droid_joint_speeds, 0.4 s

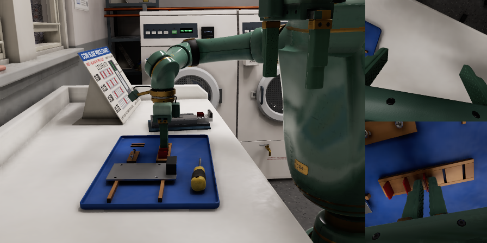R joints 92 50 -90 115 -131 105 47, 453 -217 36, 0 0 -100, -26 -97 0, 10. L joints -3 126 38 121 164 -107 80, 370 293 286, 0 0 -100, 0 100 0, 110. Torso joints 270. Base. Camera 646 770 355, -23 -94 -25, -97 25 -2

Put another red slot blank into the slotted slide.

[-0.01, 0.00, 0.00, 0.00, -0.01, -0.01, 0.00, 0.91, 0.00, 0.00, 0.00, 0.00, 0.00, 0.00, 0.00, 0.00, 0.000, 0.000, 0.000, 0.000]
